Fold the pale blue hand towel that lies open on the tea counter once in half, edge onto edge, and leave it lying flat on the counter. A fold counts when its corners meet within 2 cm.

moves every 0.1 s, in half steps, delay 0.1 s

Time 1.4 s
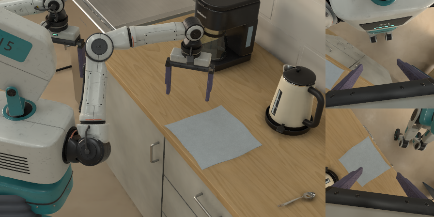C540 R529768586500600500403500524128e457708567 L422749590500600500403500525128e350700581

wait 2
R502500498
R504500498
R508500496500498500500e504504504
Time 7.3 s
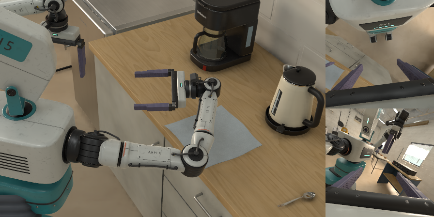C540 R483768588401511500497471596128e532778518 L422749590500600500403500525128e350700581

R524572505516502435500
R531556508514500437500e502482502
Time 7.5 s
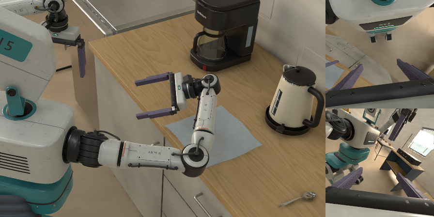C540 R485778589407535504491466594128e532776516 L422749590500600500403500525128e350700581

R537540512516500437500e502478504
R543528513516502439500e502478504
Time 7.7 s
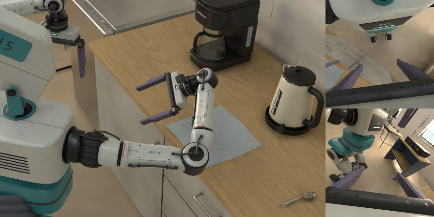C540 R488785590417556506483464592128e532774516 L422749590500600500403500525128e350700581

R549522515517502441500e502478504
R557518515515502443500e500484504
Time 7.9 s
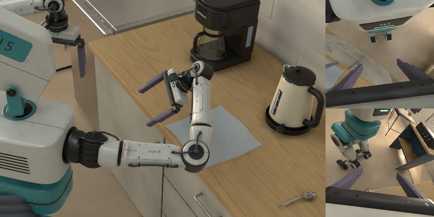C540 R492788591432573511475463590128e532772517 L422749590500600500403500525128e350700581

R563512514513502445500e502486500
R567508512513502449500e502486498
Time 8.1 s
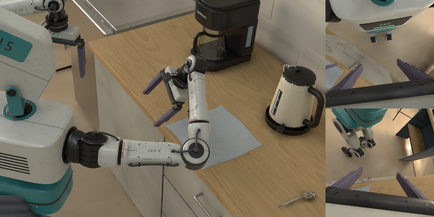C540 R499790593450585515468465588128e532770517 L422749590500600500403500525128e350700581

R571504508511502451500e500488494
R570500504509504453500e500488492
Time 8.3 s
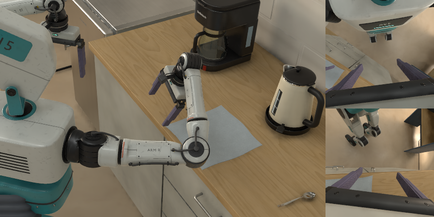C540 R506791594467592520462467586128e532768517 L422749590500600500403500525128e350699581

R568496504507504455500e499486490 Le498498502
R568492500505502458500
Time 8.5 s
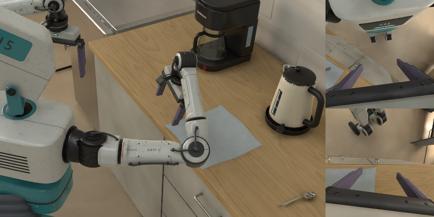C540 R514791594484596524457472586128e532767516 L422749590500600500403500525128e350699582

R566490496504502462500
R560488494504502464500
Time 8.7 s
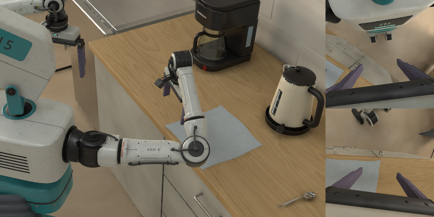C540 R521790595500597526454477586128e532766515 L422749590500600500403500525128e350699582

R554484495504502466500
R550482493502502470500e499492490 Le500502500
